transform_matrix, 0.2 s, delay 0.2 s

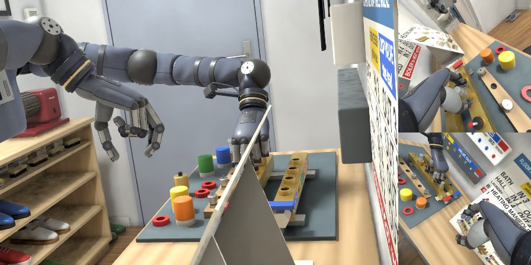R 457 -220 214, 0 1 -100, 98 20 0, 40, tips 15 19 124, 24 74 125, 7 74 125, -10 40 66, -22 39 59. L 627 26 79, 0 0 -100, 19 98 0, 24, tips 16 -28 124, 24 -67 125, 6 -67 125, -10 -43 56, -22 -42 51. Base. Camera 688 -990 399, -14 97 -21, 98 12 -14
right matrix: -0.203 0.979 0.004 0.457 0.979 0.203 0.006 -0.220 0.005 0.005 -1.000 0.214; gripper: 0.040; thumb: 0.015 0.019 0.124; index: 0.024 0.074 0.125; middle: 0.007 0.074 0.125; ring: -0.010 0.040 0.066; little: -0.022 0.039 0.059
left matrix: -0.982 0.191 -0.001 0.627 0.191 0.982 -0.001 0.026 0.001 -0.001 -1.000 0.079; gripper: 0.024; thumb: 0.016 -0.028 0.124; index: 0.024 -0.067 0.125; middle: 0.006 -0.067 0.125; ring: -0.010 -0.043 0.056; little: -0.022 -0.042 0.051
base: 0.000 0.000 0.000

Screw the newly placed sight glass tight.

right matrix: -0.203 0.979 0.003 0.458 0.979 0.203 0.006 -0.220 0.006 0.004 -1.000 0.214; index: 0.024 0.075 0.125; middle: 0.007 0.074 0.124; ring: -0.010 0.041 0.066; little: -0.021 0.039 0.059
left matrix: -1.000 0.005 -0.003 0.629 0.005 1.000 -0.001 0.025 0.003 -0.001 -1.000 0.079; gripper: 0.011; thumb: 0.016 -0.029 0.123; middle: 0.006 -0.067 0.124; ring: -0.010 -0.044 0.056; little: -0.021 -0.042 0.051
